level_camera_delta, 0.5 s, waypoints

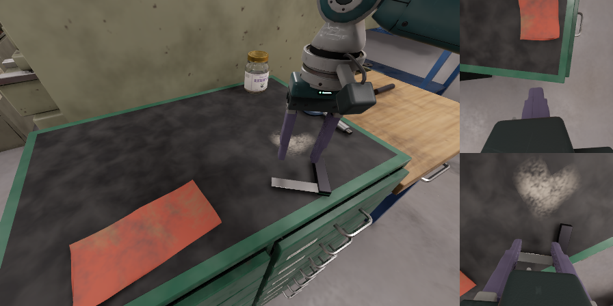R 123 246 254, 0 100 0, 99 0 -12, 46. L -300 170 7, 20 97 16, 64 0 -77, 0. Head -28 44. Camera 1191, 0 69 72, 100 0 0

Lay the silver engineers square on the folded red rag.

R544512485499499500500 L500500500500500500501 E501505
